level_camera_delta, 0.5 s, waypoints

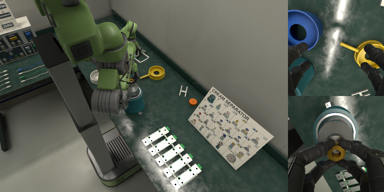R -104 872 859, 0 100 0, 97 0 24, 5, tips 20 -8 145, 18 13 145, -18 8 145, -18 -7 146. L -106 918 1153, -1 100 0, 72 0 70, 94, tips 18 55 147, 18 -55 147, -18 -55 146, -18 55 146. Base. Camera 1919, -2 77 64, 100 2 0

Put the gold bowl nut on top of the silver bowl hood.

R500504500500500500495t496521489i507460470m508471482r508532478 L501500500500500500501t500500500m500500500r500501500 B500500500
